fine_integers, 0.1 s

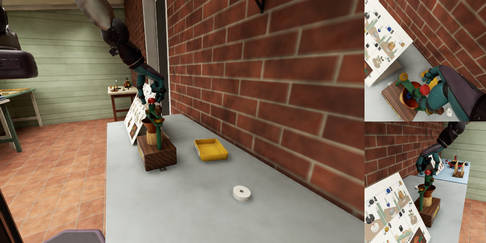R 438 -276 240, -2 2 -100, 100 -6 -2, 43, tips 15 18 124, 24 75 125, 6 76 126, -10 40 66, -22 39 60. Base. Camera 93 -791 348, 67 68 -31, 71 -71 -2
43797,-27562,24021,-22699,-21393,2,4305,1505,1771,12412,2363,7530,12496,626,7624,12551,-982,4047,6593,-2157,3926,5972,0,0,0

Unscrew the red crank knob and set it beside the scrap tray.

43813,-27820,24354,-27228,-15596,-34,4254,1554,1768,12437,2361,7534,12494,625,7628,12548,-983,4046,6598,-2139,3935,5975,-7,-5,-2
